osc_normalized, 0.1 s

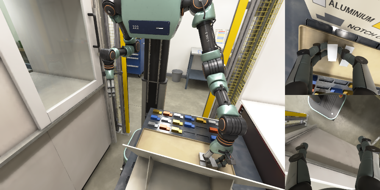R 207 -222 193, 0 0 -100, 85 52 0, 126, tips 0 -75 146, 12 74 147, -12 74 147. L 430 434 42, 0 0 -100, 29 -96 0, 21, tips 0 19 145, 12 -19 147, -12 -19 146. Base. Camera 888 231 620, -82 -27 -51, -33 94 2

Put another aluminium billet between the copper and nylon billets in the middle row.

[0.000, 0.000, 0.000, 0.000, 0.000, 0.000, -1.00, 0.000, 0.000, 0.000, 0.000, 0.000, 0.000, 0.000, 0.000, 0.000, 0.000, 0.000, 0.000, 0.000, 0.000, 0.000, 0.92, 0.000, 0.007, 0.008, 0.000, 0.000, 0.000, 0.000, 0.000, 0.000, 0.000, 0.000, 0.000]
